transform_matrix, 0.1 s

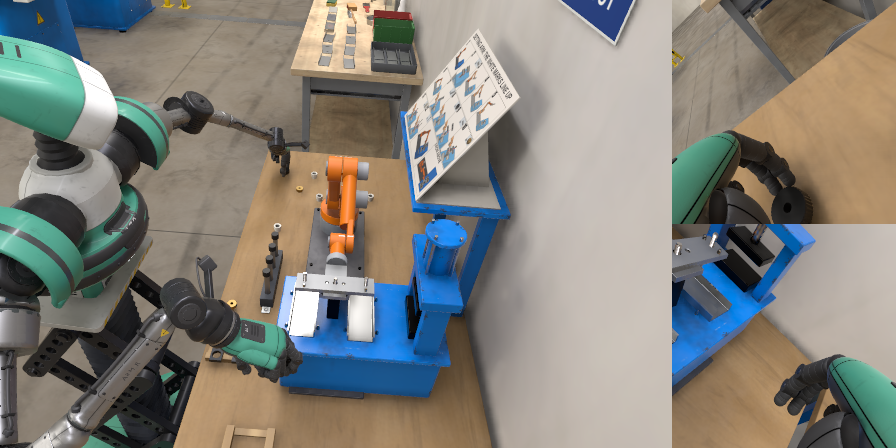R 431 -240 314, 1 0 -100, 98 19 1, 51, tips 15 14 125, 24 80 126, 6 80 126, -10 40 66, -21 39 59. L 285 801 24, 0 1 -100, 6 -100 -1, 41, tips 15 -19 124, 24 -75 126, 6 -75 126, -10 -40 66, -22 -39 59. Base. Camera 543 -664 1005, -2 77 -64, 100 8 6
right matrix: -0.190 0.982 0.011 0.431 0.982 0.190 -0.004 -0.240 -0.006 0.010 -1.000 0.314; gripper: 0.051; thumb: 0.015 0.014 0.125; index: 0.024 0.080 0.126; middle: 0.006 0.080 0.126; ring: -0.010 0.040 0.066; little: -0.021 0.039 0.059
left matrix: 0.998 0.058 -0.002 0.285 0.058 -0.998 0.006 0.801 -0.002 -0.006 -1.000 0.024; gripper: 0.041; thumb: 0.015 -0.019 0.124; index: 0.024 -0.075 0.126; middle: 0.006 -0.075 0.126; ring: -0.010 -0.040 0.066; little: -0.022 -0.039 0.059
base: 0.000 0.000 0.000

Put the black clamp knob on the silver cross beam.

right gripper: 0.050; index: 0.024 0.079 0.126; ring: -0.010 0.041 0.067; little: -0.022 0.039 0.059
left matrix: 0.998 0.058 -0.002 0.284 0.058 -0.998 0.006 0.802 -0.001 -0.006 -1.000 0.022; gripper: 0.031; thumb: 0.015 -0.022 0.124; index: 0.024 -0.072 0.126; middle: 0.006 -0.072 0.125; ring: -0.010 -0.040 0.067; little: -0.021 -0.039 0.059
